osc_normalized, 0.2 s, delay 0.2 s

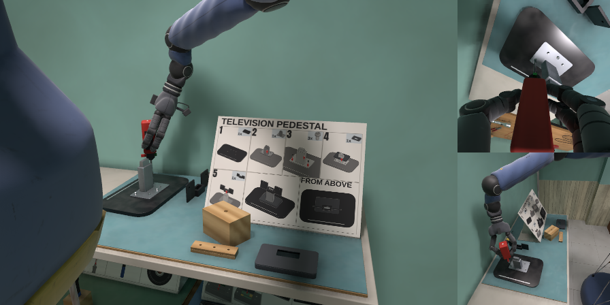R 928 68 994, -16 41 -90, -94 -35 1, 36, tips 0 -29 176, 15 29 177, -15 29 177. Base. Camera -116 -339 1290, 95 13 -29, 13 -99 -1

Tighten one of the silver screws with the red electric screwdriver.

[0.000, 0.000, 0.000, 0.000, 0.000, 0.000, 0.73, 0.000, 0.000, 0.000, 0.000, 0.000, 0.000, 0.000, 0.000, 0.000, 0.000, 0.000, 0.000]
